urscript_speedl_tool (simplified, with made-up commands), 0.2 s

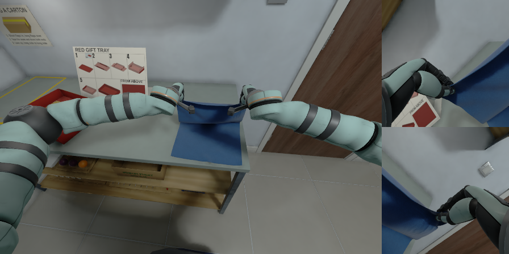R 191 351 457, 6 89 45, 12 -46 88, 0, tips 13 31 106, 18 40 105, 3 39 106. L -49 355 491, 7 89 46, -11 46 -88, 0, tips 13 -30 105, 18 -42 105, 4 -42 106. Base. Head 8 36. Camera 1312, -2 73 68, 100 3 0

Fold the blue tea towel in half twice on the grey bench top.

right: speedl(in_tool([0.001, -0.074, 0.009, -0.05, 0.00, 0.00]), a=5)
right: rq_move(255)
right: set_thumb([0.000, 0.000, 0.000])
right: set_index([0.000, 0.000, 0.000])
right: set_middle([0.000, 0.000, 0.000])
left: speedl(in_tool([-0.002, 0.066, 0.013, 0.09, -0.01, 0.00]), a=5)
left: rq_move(255)
left: set_thumb([0.000, 0.000, 0.000])
left: set_index([0.000, 0.000, 0.000])
left: set_middle([0.000, 0.000, 0.000])
set_base([0.000, 0.000, 0.00])
set_head([0.00, 0.00])
